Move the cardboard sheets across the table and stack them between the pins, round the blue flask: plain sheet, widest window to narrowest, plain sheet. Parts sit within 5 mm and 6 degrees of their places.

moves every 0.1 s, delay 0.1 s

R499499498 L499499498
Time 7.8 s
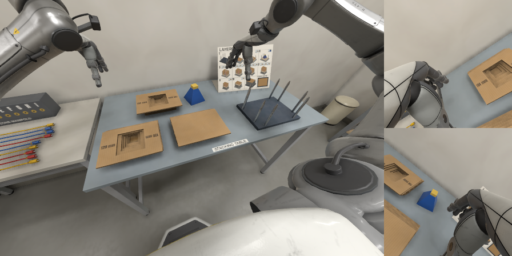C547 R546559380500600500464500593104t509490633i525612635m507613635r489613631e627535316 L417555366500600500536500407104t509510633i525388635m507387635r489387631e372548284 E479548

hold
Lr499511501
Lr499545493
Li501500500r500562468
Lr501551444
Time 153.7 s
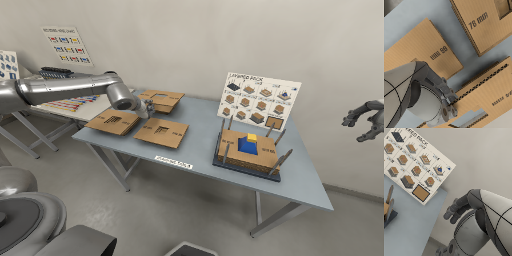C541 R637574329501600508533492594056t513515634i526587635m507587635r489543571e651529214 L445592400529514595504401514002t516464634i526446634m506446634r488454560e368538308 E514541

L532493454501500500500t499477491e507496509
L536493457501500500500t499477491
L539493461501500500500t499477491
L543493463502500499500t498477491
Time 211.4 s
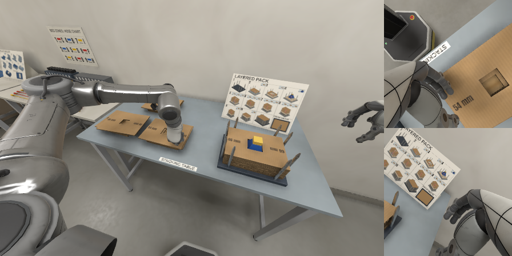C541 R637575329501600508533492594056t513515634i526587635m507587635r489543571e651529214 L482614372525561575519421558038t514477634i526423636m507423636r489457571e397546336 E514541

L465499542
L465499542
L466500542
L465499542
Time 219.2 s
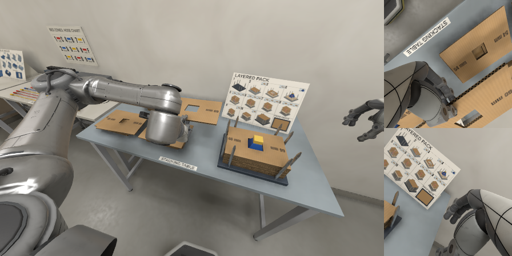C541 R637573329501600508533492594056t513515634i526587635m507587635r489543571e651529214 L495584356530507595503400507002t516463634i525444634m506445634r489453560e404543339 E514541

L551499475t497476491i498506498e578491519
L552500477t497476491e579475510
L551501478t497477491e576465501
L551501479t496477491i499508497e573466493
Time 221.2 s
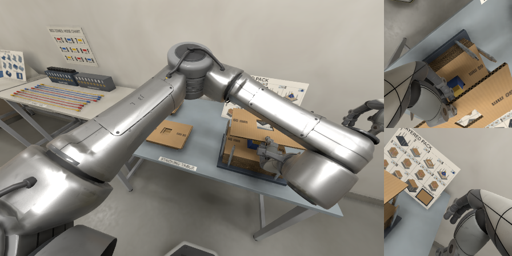C541 R637574329501600508533492594056t513515634i526587635m507587635r489543571e650529214 L566587327530505595503400504002t517462634i525444635m507444635r489453560e497527330 E514541

L498499499t494478491
Lt494478491
Lt494478491
L499499499499500500500t494478491
L499503501496501501500t494478491
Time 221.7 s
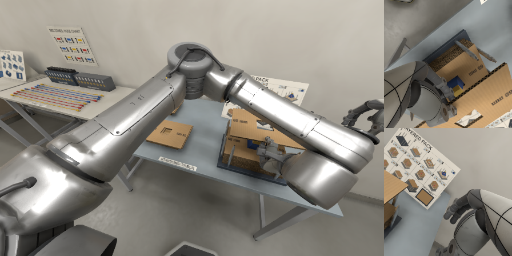C541 R637574329501600508533492594056t513515634i526587635m507587635r489543571e650529214 L566587327530505595503400504002t517462634i525444635m506444635r489453560e497527330 E514541

L498507502494501503500t494478491
L498514502495501504500t494478491
L499519501497501502500t494478491
L499523500t494478491
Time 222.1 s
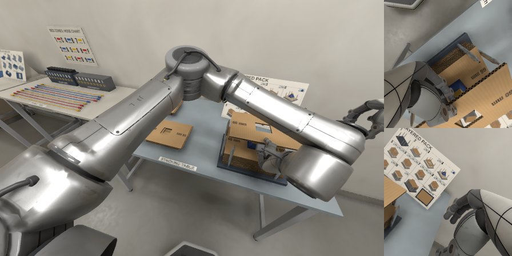C541 R637574329501600508533492594056t513515634i526587635m507587635r489543571e650529214 L566590328531512594506401511002t517462634i525444635m506444635r489453560e496529332 E514541

L499523499499500500500t493478491
L499523499497500501500t493478491i499506498
L499523499495501502500t493478491
L498520500496501501500t493478491
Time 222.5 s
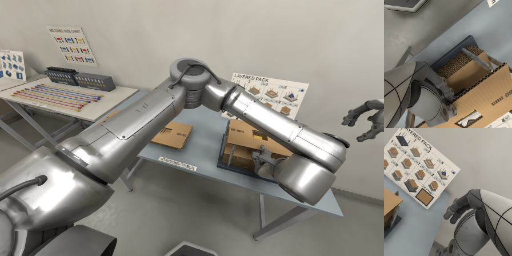C541 R637574329501600508533492594056t513515634i526587635m507587635r489543571e650529214 L566601328531515594508401514002t517462634i525444635m506444635r489453560e496536332 E514541

L499516500498500500500t493478491
L499509499t493478491
Lt493478491
Lt493478491
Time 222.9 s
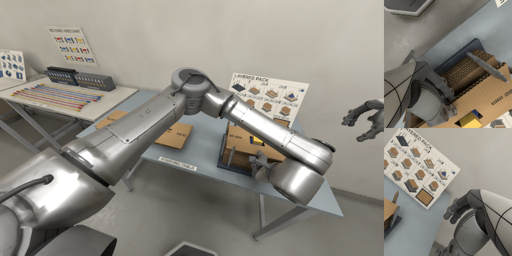C541 R637574329501600508533492594056t513515634i526587635m507587635r489543571e650529214 L567608328531519593509402517002t517462634i526443635m506444635r489453560e497541333 E514541

L498499499t493478491
Lt493478491
Lt493478491
L498499500t493478491
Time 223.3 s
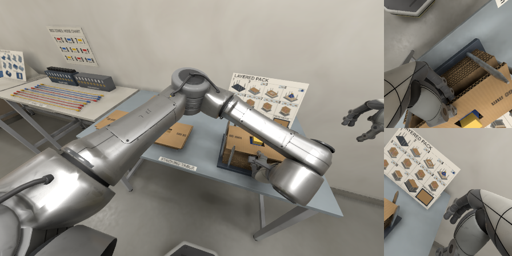C541 R637574329501600508533492594056t513515634i526587635m507587635r489543571e650529214 L566608328531519593509402517002t517462634i526443635m506444635r489453560e496541333 E514541

L498499500500500500500t493478491
Lt493478491
Lt493478491
Lt493478491
Lt493478491
L499498500497500501500t496489496i499503498m500503498
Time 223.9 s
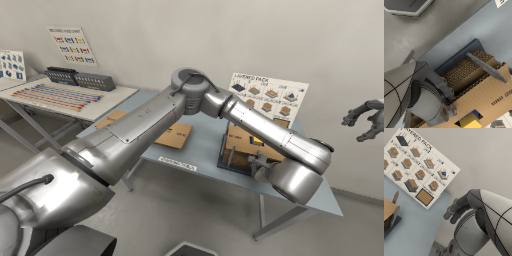C541 R637574329501600508533492594056t513515634i526587635m507587635r489543571e650529214 L566608328531520593509402518002t517462634i526443635m506444635r489453560e496541333 E514541

L499497500492500502500t500499500i500501500m500501500
L499497500488499502500t500501500i500499500m500499500
L499497499486499503500i500499500
L499498499486499503500t500500499i500499500m500499500
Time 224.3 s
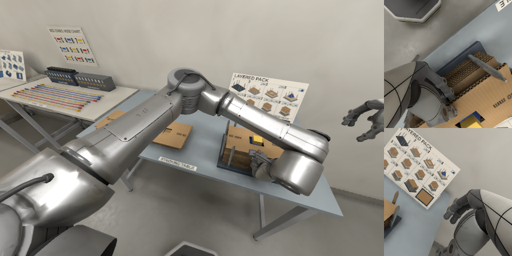C541 R637574329501600508533492594056t513515634i526587635m507587635r489543571e650529214 L566608328530530591511405528005t516464634i526443635m507443635r489453560e493542335 E514541

L499499498487499503500i500499500m500499500
L499501498487500503500t499504500i500495500m500495500
L498501498487500503500t499508500i500490500m500487499r500502505
L497500496489499502500t498510500i500487500m500486499r500503507
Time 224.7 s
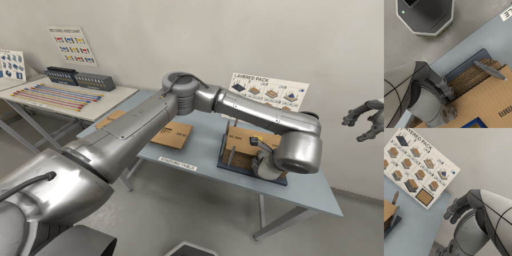C541 R637574329501600508533492594056t513515634i526587635m507587635r489543571e650529214 L566609327527549583516413546009t516465633i526440635m507440635r489453560e489545338 E514541

L496499491t498510500i500487500m500487500r500503507
L494498484i500490501m500492501r500501505
L491497476i500495500r500500504
L480496478t500500501
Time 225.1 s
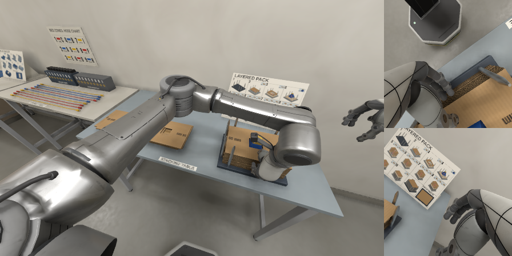C541 R637574329501600508533492594056t513515634i526587635m507587635r489543571e650529214 L565609324526557578517418555037t514477634i526424635m507424635r489457569e488547338 E514541

L465495488500500501500
L453497500
L448501510t500499500e457496517
L448505515
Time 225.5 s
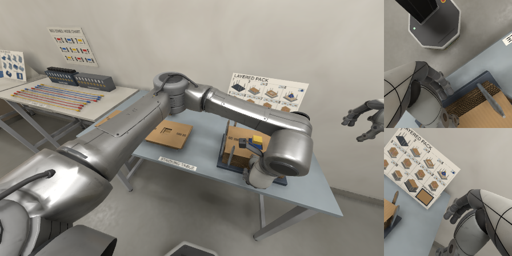C541 R636574329501600508533492594056t513515634i526587635m507587635r489543571e650529214 L552608318526557578517418555038t514477635i526422635m507422635r489456571e481545342 E514541

L450507517
L450509518
L450509519
L449508519
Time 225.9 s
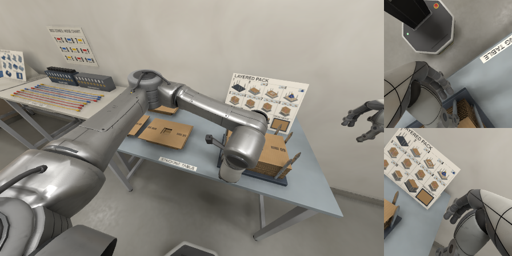C541 R637574329501600508533492594056t513515634i526587635m507587635r489543571e650529214 L531611325526557578517418555038t514477634i526422635m507422635r489456571e460546347 E514541

L449507519
L449506519e441497497
L450506518e441495493
L451504518
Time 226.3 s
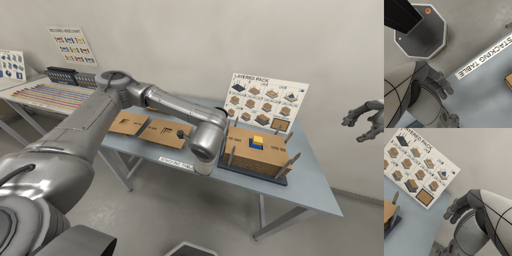C541 R637574329501600508533492594056t513515634i526587635m507587635r489543571e651529214 L510615334526557578517418555038t514477634i526422635m507422635r489456571e435546348 E514541

L450503519
L450503519
L450502519e441492475
L450502519e442490470
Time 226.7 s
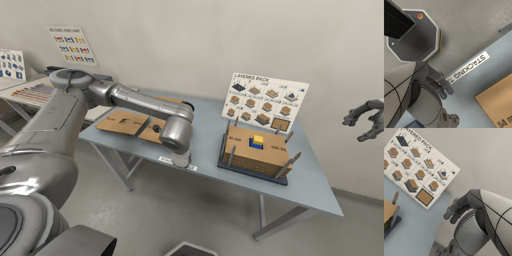C541 R637573329501600508533492594056t513515634i526587635m507587635r489543571e651529214 L490616342526558578518418555038t514477634i526422635m507422635r489456571e409544341 E514541

L450502519e445490466
L451502519e450490464
L451501520e456489463
L454501518e464491465
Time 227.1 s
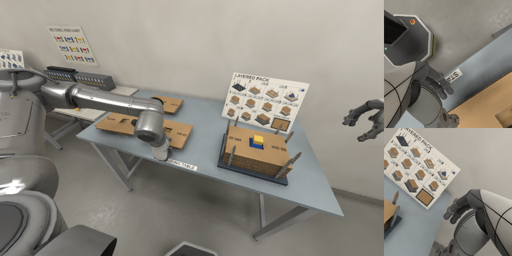C541 R637573329501600508533492594056t513515634i526587635m507587635r489543571e651529214 L469617351526558578518418555038t514477634i526422635m507422635r489456571e386539327 E514541

L460501515
L472500510
L487500504
hold
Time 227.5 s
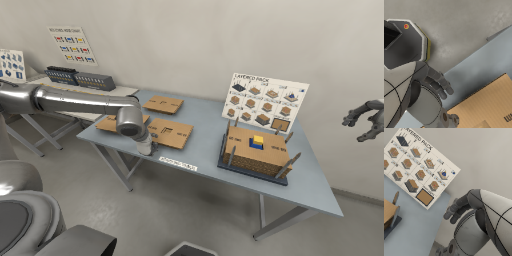C541 R637574329501600508533492594056t513515634i526587635m507587635r489543571e651529214 L453618357525558578518418555038t514477634i526422635m507422635r489456571e373536314 E514541

hold
hold
hold
hold
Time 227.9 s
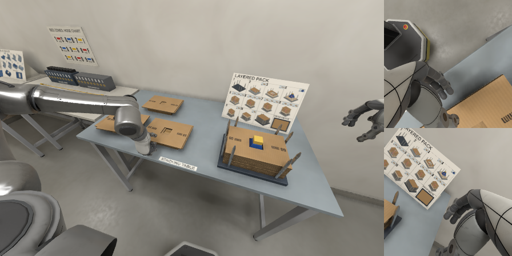C541 R637574329501600508533492594056t513515634i526587635m507587635r489543571e651529214 L452618358525558578518418555038t514477634i526422635m507422635r489456571e372536313 E514541

L501499499
hold
hold
hold
L501511505t500497500i500501501m500502500
